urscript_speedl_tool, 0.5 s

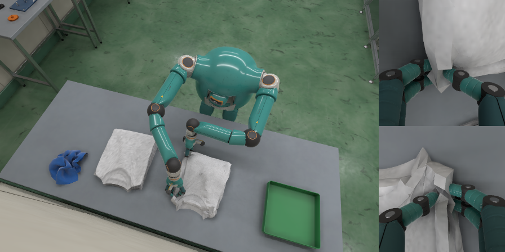R -65 1197 219, 2 92 -40, -95 14 28, 10, tips 0 -13 143, 12 14 145, -12 15 145. L 2 1194 447, -10 93 -34, -27 -36 -89, 4, tips 0 9 141, 12 -11 143, -12 -12 143. Base. Camera 1218, 1 88 47, 100 -1 0

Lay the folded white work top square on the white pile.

speedl(in_tool([-0.001, -0.009, 0.002, 0.09, 0.01, 0.03]), a=5) # right
rq_move(255) # right
set_thumb([0.000, 0.013, -0.002]) # right
set_index([0.000, -0.011, 0.000]) # right
set_middle([0.000, -0.009, -0.001]) # right
speedl(in_tool([-0.001, 0.006, 0.002, -0.20, -0.01, 0.00]), a=5) # left
rq_move(255) # left
set_thumb([0.000, -0.006, -0.002]) # left
set_index([0.000, 0.005, -0.002]) # left
set_middle([0.000, 0.007, -0.001]) # left
set_base([0.000, 0.000, 0.000])
